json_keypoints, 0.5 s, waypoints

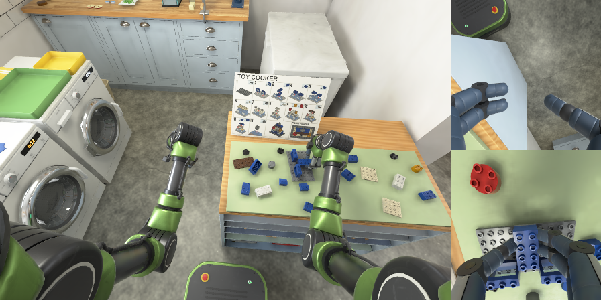R 604 -319 48, -3 1 -100, -99 -10 3, 21, tips 0 -18 146, 12 20 147, -12 19 147. L 543 226 75, 0 0 -100, 49 87 0, 44, tips 0 31 129, 12 -30 130, -12 -30 131. Base. Camera 105 6 826, 56 5 -83, 9 -100 0
{"right": {"points": [607.3, -319.9, 168.3, 624.2, -316.6, 47.8, 583.8, -320.9, 48.9], "thumb": [0.0, -18.3, 145.5], "index": [11.5, 19.6, 146.9], "middle": [-11.5, 19.4, 146.8]}, "left": {"points": [542.8, 226.3, 195.2, 558.2, 253.6, 75.1, 527.1, 198.0, 75.3], "thumb": [0.0, 31.1, 129.5], "index": [11.5, -29.6, 130.4], "middle": [-11.5, -29.7, 130.6]}, "base": [0.0, 0.0, 0.000]}

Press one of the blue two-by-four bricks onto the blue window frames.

{"right": {"points": [606.3, -317.1, 166.3, 614.4, -313.5, 45.9, 588.9, -316.4, 46.8], "thumb": [0.0, -10.4, 142.5], "index": [11.5, 13.5, 144.5], "middle": [-11.5, 13.2, 144.5]}, "left": {"points": [542.9, 227.2, 195.0, 558.5, 254.5, 74.9, 526.9, 198.9, 75.2], "thumb": [0.0, 31.3, 129.5], "index": [11.5, -29.7, 130.3], "middle": [-11.5, -29.6, 130.4]}, "base": [0.0, 0.3, 0.000]}
